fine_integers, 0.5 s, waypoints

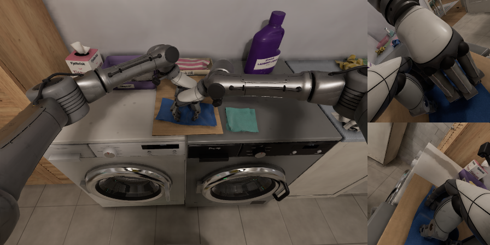R 617 -9 23, 1 1 -100, 14 99 1, 44, tips 14 21 134, 25 81 135, 6 81 135, -11 81 132. L 696 -18 23, 1 -1 -100, 15 99 0, 38, tips 14 -24 134, 25 -77 135, 7 -78 135, -11 -78 131. Base. Head 0 49. Camera 133 -1 552, 66 0 -75, 0 -100 0
61746,-896,2265,2136,31237,96,4369,1370,2066,13368,2495,8054,13531,624,8057,13537,-1130,8122,13154,69591,-1810,2254,2291,31265,-81,3779,1413,-2350,13402,2477,-7748,13526,655,-7751,13508,-1130,-7845,13148,0,0,0,2,8514

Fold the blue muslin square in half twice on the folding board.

61612,-1655,1768,2139,31330,123,2201,1488,3876,13064,2399,7011,13333,623,7502,13434,-1129,7477,13155,69625,-1959,1844,2292,31283,-97,1889,1515,-3964,13103,2379,-6918,13426,654,-7327,13407,-1127,-7225,13148,-1,6,0,5,8518
